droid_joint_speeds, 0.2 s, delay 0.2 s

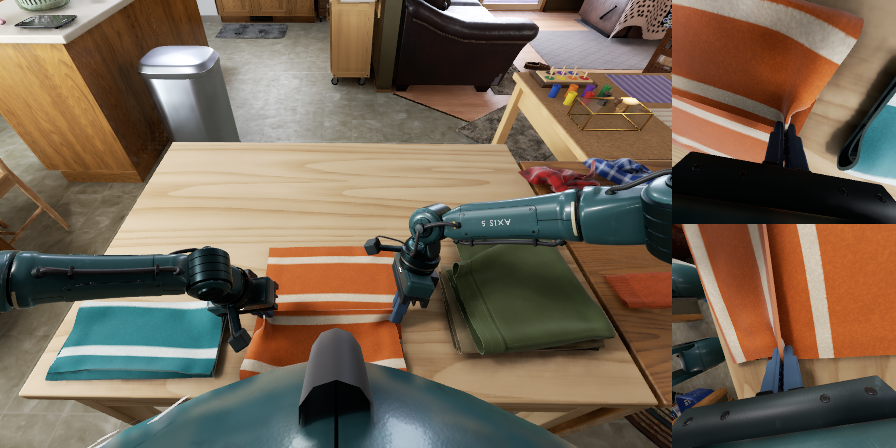R joints 76 28 -117 80 -70 59 -45, 401 -118 828, -34 21 -92, 94 -1 -35, 3. L joints 63 44 -104 105 52 -51 -103, 408 141 826, 20 -21 -96, -2 98 -21, 4. Torso joints 494. Base. Head 0 48. Camera 108 0 1420, 67 0 -74, 0 -100 0

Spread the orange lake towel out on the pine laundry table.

[0.04, -0.02, 0.00, 0.00, -0.03, 0.00, 0.02, 0.80, 0.05, 0.02, -0.01, 0.02, 0.04, -0.05, -0.04, 0.80, 0.000, 0.000, 0.000, 0.00, 0.00, 0.00]
